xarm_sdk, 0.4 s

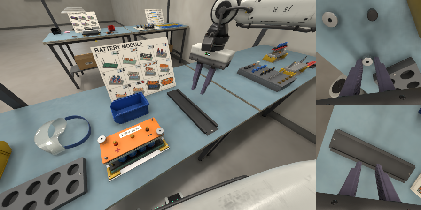R 459 -300 147, 0 0 -100, 88 48 0, 33. L 208 445 20, -8 -33 -94, 98 -22 0, 27. Base. Camera 148 -23 425, 68 -20 -71, -28 -96 0
right.set_servo_cartesian([458.6, -300.1, 147.2, 179.8, -0.1, 118.7])
right.set_gripper_position(221)
left.set_servo_cartesian([207.6, 445.1, 20.3, -179.9, 19.8, 77.3])
left.set_gripper_position(182)
base.move(0.0, 0.0, 0.0)

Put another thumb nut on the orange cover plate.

left.set_servo_cartesian([207.6, 445.1, 32.3, -180.0, 19.8, 77.3])
left.set_gripper_position(98)
base.move(0.0, 0.1, 0.0)
